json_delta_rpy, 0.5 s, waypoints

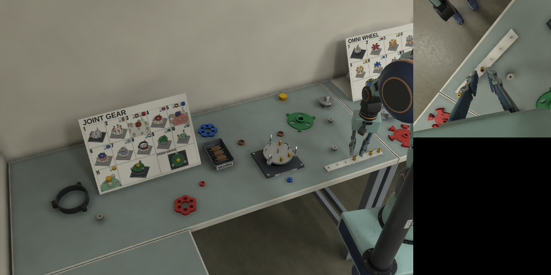R 493 -102 61, 1 0 -100, 38 93 0, 25. Base. Camera -590 662 1224, 73 -11 -67, -16 -99 -2

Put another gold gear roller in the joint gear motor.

{"arm": {"position": {"x": 0.8, "y": 1.0, "z": -25.0}}}
